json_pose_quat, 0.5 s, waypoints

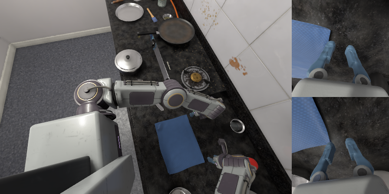R 505 -116 55, -4 0 -100, 100 2 -4, 22. L 501 136 53, -5 -1 -100, 100 3 -5, 22. Base. Camera 173 54 739, 8 35 -93, 97 -23 0
{"right": {"position": [0.505, -0.116, 0.055], "rotation": [0.016, -0.700, -0.714, 0.014], "gripper": 0.022}, "left": {"position": [0.501, 0.136, 0.053], "rotation": [0.012, -0.696, -0.717, 0.020], "gripper": 0.022}, "base": [0.000, 0.000, 0.000]}

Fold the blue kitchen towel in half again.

{"right": {"position": [0.504, -0.115, 0.065], "rotation": [0.001, -0.698, -0.716, 0.000]}, "left": {"position": [0.500, 0.134, 0.065], "rotation": [0.001, -0.702, -0.712, 0.002]}}
